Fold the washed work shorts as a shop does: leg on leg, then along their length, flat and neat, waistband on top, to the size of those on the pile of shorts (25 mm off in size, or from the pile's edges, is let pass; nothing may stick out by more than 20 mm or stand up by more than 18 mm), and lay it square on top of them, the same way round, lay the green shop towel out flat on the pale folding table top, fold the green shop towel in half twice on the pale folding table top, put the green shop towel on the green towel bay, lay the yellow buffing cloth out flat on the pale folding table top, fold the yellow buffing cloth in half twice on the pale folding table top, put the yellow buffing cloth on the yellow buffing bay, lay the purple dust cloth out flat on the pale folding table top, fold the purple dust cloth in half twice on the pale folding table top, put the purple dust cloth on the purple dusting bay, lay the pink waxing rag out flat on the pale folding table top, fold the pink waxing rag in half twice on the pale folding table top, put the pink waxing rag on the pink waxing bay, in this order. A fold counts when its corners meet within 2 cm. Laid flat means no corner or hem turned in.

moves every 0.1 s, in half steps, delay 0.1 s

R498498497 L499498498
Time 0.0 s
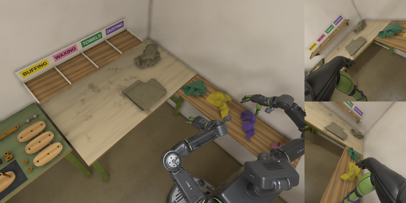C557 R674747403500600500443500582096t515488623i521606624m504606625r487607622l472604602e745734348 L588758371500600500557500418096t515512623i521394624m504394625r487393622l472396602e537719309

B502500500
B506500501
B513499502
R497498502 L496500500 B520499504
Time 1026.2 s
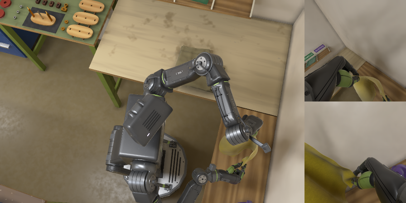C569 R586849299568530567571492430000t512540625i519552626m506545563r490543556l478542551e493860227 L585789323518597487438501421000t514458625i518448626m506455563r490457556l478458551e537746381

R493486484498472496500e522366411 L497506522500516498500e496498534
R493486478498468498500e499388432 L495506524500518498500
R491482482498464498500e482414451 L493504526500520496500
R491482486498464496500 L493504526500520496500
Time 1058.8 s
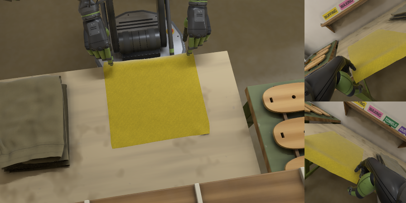C568 R463727384521596482513479403031t515515624i515578625m506544574r490540566l479539559e377663407 L529727393485596477487521597031t515485624i515422625m506457574r490460566l479461559e605663439

R494512510468498494500 L504512512466502499500
R494514510467498491500 L504516512466502499500
R493512508466500493500 L504514510467500497500e493538512
R494512509466500493500 L503512508465500497500
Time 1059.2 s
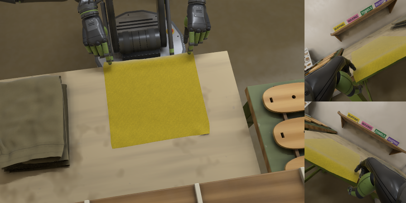C568 R462729385526588460512456411031t515515624i515578625m506544574r490540566l479539559e376671410 L530730394486588455488544589031t515485624i515421625m506457574r490460566l479461559e606671443

R497514507466498493500 L502512505465500497500
R498514506467500495500 L500514506467500495500
R498514506469500496500e510544519 L500514504469500496500
R500514504474500496500 L501512503474500496500e490536515
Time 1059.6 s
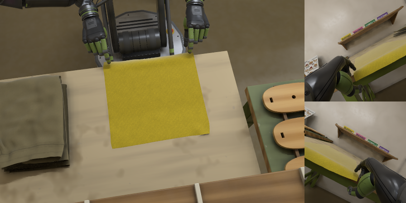C568 R461732385529573438510433426031t515515624i515578625m506544574r490540566l479539559e378682415 L530732395489573432490567573031t515485624i515421625m506457574r490460566l479461559e602681445

R499512504477500497500 L501510503477500497500
R499506504484500498500 L501506503484500498500
R499502502490500498500 L501502503490500498500
hold
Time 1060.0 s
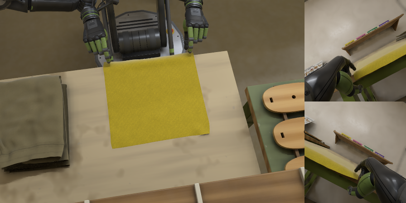C568 R461734386531564430508424435031t515515624i515578625m506544574r490540566l479539559e379686416 L531734395490564424491576565031t515485624i515421625m506457574r490460566l479461559e601686447

hold
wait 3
L498500499
hold
hold
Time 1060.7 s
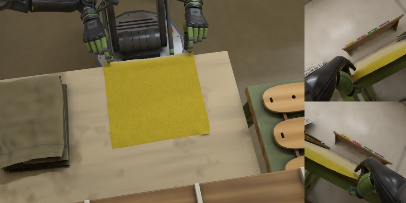C568 R461734385531563429508424436031t515515624i515578625m506544574r490540566l479539559e380687416 L530734395490563423491576564031t515485624i515421625m506457574r490460566l479461559e600686447

hold
R500498496t500497500i500503500 L501498496t500503500i500497500
R500496489 L502496490
R503496482 L504496484
R505496478 L503498482499502502500
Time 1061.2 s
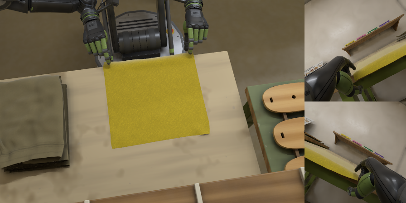C568 R461733384531563429508424436035t515512624i515581625m506544574r490540566l479539559e379686416 L531734393490563423491576564035t515487624i515419625m506457574r490460566l479461559e600686447

R503496476 L505498478
R502496475 L506498474
R502496475 L505498472
R502494475 L504498474
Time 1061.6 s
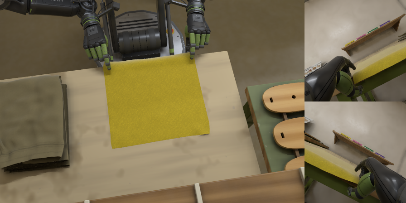C568 R462733378531563429508424436035t515512624i515581625m506544574r490540566l479539559e380685415 L532734388489563423491576564035t515488624i515418625m506457574r490460566l479461559e601685446

R502492484 L502494484
R502490494 L500492494
R502484501498498499500 L500486500
R501482503 L500478504e506488496
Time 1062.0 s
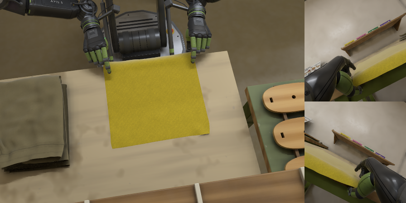C568 R462731375531563429508424436035t515512624i515581625m506544574r490540566l479539559e379683414 L532733384489563423491576564035t515488624i515418625m506457574r490460566l479461559e601684445

R501482503e499490493 L500478506
R499484502 L500480506
R500482500 L499482504
R499484502 L499484504
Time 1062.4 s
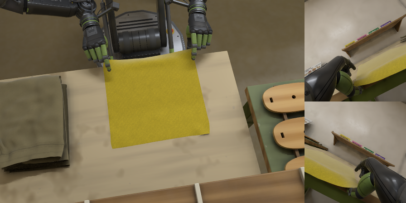C568 R462728375531563429509423436035t515512624i515581625m506544574r490540566l479539559e379682413 L532729385489563423491576564035t515488624i515418625m506457574r490460566l479461559e602681445

R499484502 L499484502
R499486502 L500484500
R499490502 L500486500
R500492500 L499490502
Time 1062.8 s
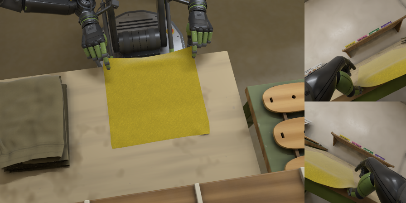C568 R462725375531563429509423436035t515512624i515581625m506544574r490540566l479539559e377680414 L532725385489563423491576564035t515488624i515418625m506457574r490460566l479461559e603680445

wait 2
L500498500
hold
Rt500506500i500495500 Lt500494500i500505500
R500500504 L499500504
